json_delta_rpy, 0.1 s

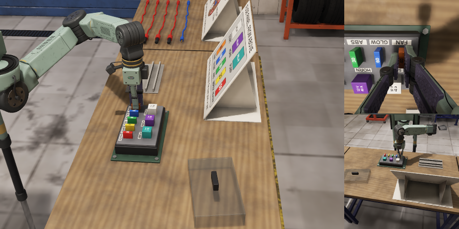R 649 -7 953, 1 0 -100, 10 99 0, 8. Base. Camera 771 -1219 1757, 0 82 -58, 100 -1 -2

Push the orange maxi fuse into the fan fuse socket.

{"arm": {"position": {"x": 0.0, "y": 0.0, "z": -2.3}, "grip": 0.00}}
